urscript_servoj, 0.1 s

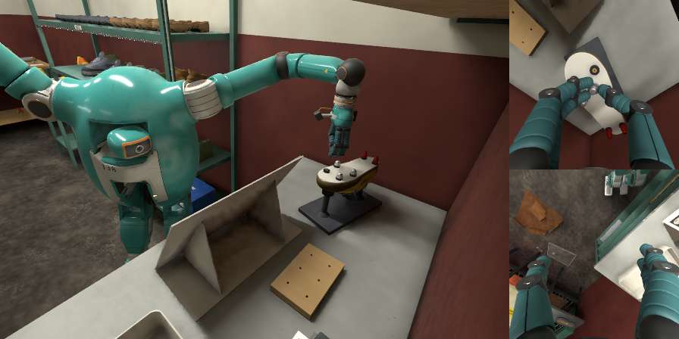R joints -5 147 35 84 -35 101 114, 364 -306 468, 0 0 -100, 0 100 0, 126, tips 0 -75 146, 12 74 147, -12 74 147. L joints 99 142 -92 101 -75 94 158, 150 647 249, 0 0 -100, -100 1 0, 7, tips 0 13 145, 12 -9 146, -12 -12 146. Torso joints 479. Base. Camera 850 334 600, -86 8 -51, 7 100 4
servoj([-0.0847, 2.5641, 0.6075, 1.4600, -0.6187, 1.7635, 1.9841]) # right
rq_move(0) # right
set_thumb([0.000, -0.075, 0.146]) # right
set_index([0.012, 0.074, 0.147]) # right
set_middle([-0.012, 0.074, 0.147]) # right
servoj([1.7228, 2.4846, -1.6136, 1.7608, -1.3045, 1.6379, 2.7544]) # left
rq_move(240) # left
set_thumb([0.000, 0.013, 0.145]) # left
set_index([0.012, -0.009, 0.146]) # left
set_middle([-0.012, -0.012, 0.146]) # left
set_torso([0.479])
set_base([0.000, 0.000, 0.0000])

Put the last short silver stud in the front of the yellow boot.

servoj([1.7229, 2.4869, -1.6197, 1.7688, -1.3052, 1.6312, 2.7556]) # left
rq_move(255) # left
set_thumb([0.000, 0.006, 0.142]) # left
set_index([0.012, -0.004, 0.144]) # left
set_middle([-0.012, -0.004, 0.143]) # left
